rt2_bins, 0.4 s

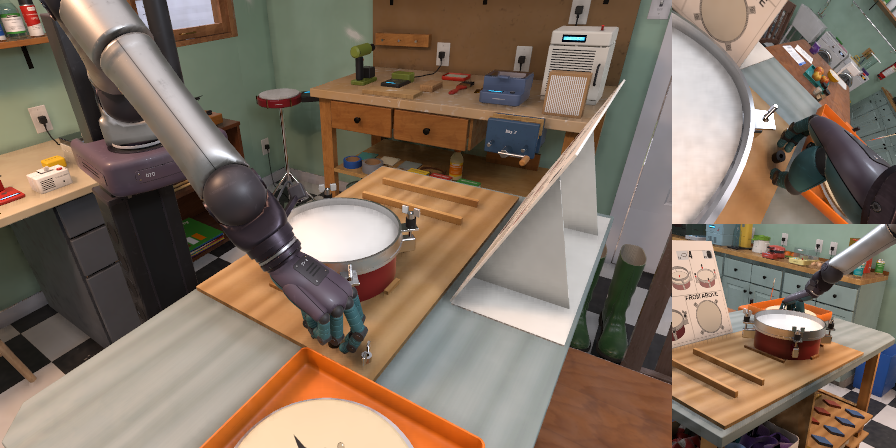R 692 -24 27, 0 0 -100, 94 34 1, 33, tips 15 23 124, 23 71 125, 6 71 126, -10 40 66, -21 39 59. Base. Camera 1039 -318 469, -64 58 -50, 69 72 -5

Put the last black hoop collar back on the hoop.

0 128 128 128 128 128 128 196 128 135 128 128 121 128 128 121 128 128 128 128 128 128 128 128 128 128
